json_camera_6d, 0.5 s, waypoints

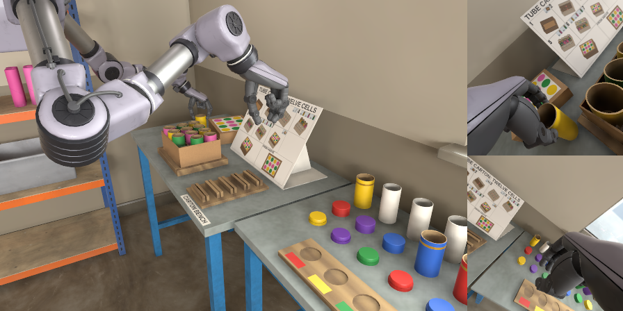R 71 -86 790, 4 91 41, 89 -22 40, 21, tips 15 29 124, 22 65 125, 5 65 125, -11 40 66, -27 37 60. L -151 -178 1608, 4 92 40, -99 9 -10, 44, tips 15 -17 124, 23 -76 125, 5 -75 125, -12 -41 59, -27 -37 54. Base. Camera 1374, -4 -92 -40
{"right": {"position": [0.071, -0.086, 0.790], "rotation": [-0.452, -0.349, 0.821, 0.891, -0.217, 0.398], "gripper": 0.021, "thumb": [0.015, 0.029, 0.124], "index": [0.022, 0.065, 0.125], "middle": [0.005, 0.065, 0.125], "ring": [-0.011, 0.040, 0.066], "little": [-0.027, 0.037, 0.060]}, "left": {"position": [-0.151, -0.178, 1.608], "rotation": [0.123, 0.392, -0.912, -0.992, 0.086, -0.097], "gripper": 0.044, "thumb": [0.015, -0.017, 0.124], "index": [0.023, -0.076, 0.125], "middle": [0.005, -0.075, 0.125], "ring": [-0.012, -0.041, 0.059], "little": [-0.027, -0.037, 0.054]}, "base": [0.000, 0.000, 0.000]}

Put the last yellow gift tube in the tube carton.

{"right": {"position": [0.071, -0.086, 0.791], "rotation": [-0.452, -0.349, 0.821, 0.891, -0.217, 0.398], "gripper": 0.021, "thumb": [0.015, 0.029, 0.124], "index": [0.022, 0.065, 0.125], "middle": [0.005, 0.065, 0.125], "ring": [-0.011, 0.040, 0.066], "little": [-0.027, 0.038, 0.059]}, "left": {"position": [-0.157, -0.264, 1.554], "rotation": [0.120, 0.394, -0.911, -0.992, 0.081, -0.095], "gripper": 0.029, "thumb": [0.016, -0.029, 0.122], "index": [0.022, -0.070, 0.124], "middle": [0.005, -0.069, 0.124], "ring": [-0.012, -0.042, 0.056], "little": [-0.027, -0.038, 0.052]}, "base": [0.000, 0.000, 0.000]}
